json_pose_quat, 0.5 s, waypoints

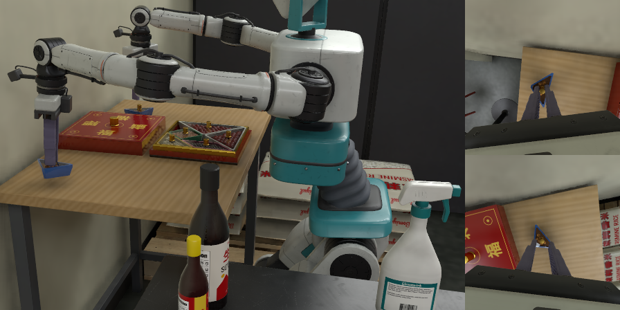R 625 -345 80, 5 -2 -100, -35 -94 0, 32. L 647 230 65, 8 2 -100, 26 -97 0, 14. Base. Camera 3 1379 562, 16 -92 -36, -98 -18 3
{"right": {"position": [0.625, -0.345, 0.080], "rotation": [0.005, 0.984, -0.176, 0.026], "gripper": 0.032}, "left": {"position": [0.647, 0.230, 0.065], "rotation": [0.004, -0.990, -0.132, -0.043], "gripper": 0.014}, "base": [0.000, 0.000, 0.000]}

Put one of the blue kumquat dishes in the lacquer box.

{"right": {"position": [0.624, -0.345, 0.080]}, "left": {"position": [0.634, 0.218, 0.105], "rotation": [0.009, -0.965, -0.258, -0.042], "gripper": 0.000}, "base": [-0.001, 0.000, 0.000]}
